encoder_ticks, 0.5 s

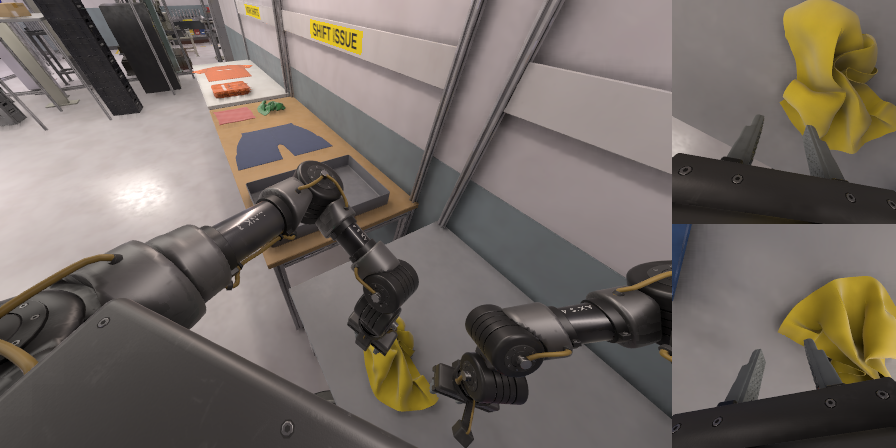R joints 78 21 -124 134 -67 -34 16, 287 -187 890, 0 1 -100, -5 100 1, 48. L joints 80 -4 -118 112 -68 -19 6, 325 18 890, 0 -1 -100, -31 -95 1, 48. Torso joints 857. Base. Head 22 47. Camera 124 30 1553, 63 25 -73, 37 -93 0
2940,2284,633,3569,1283,1661,2233,48,2958,2003,709,3319,1279,1831,2121,48,857,0,0,2048,2297,2582

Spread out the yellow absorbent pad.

2831,2356,644,3451,1392,1612,1962,48,2869,2040,673,3218,1373,1782,1971,48,852,0,0,2048,2296,2582
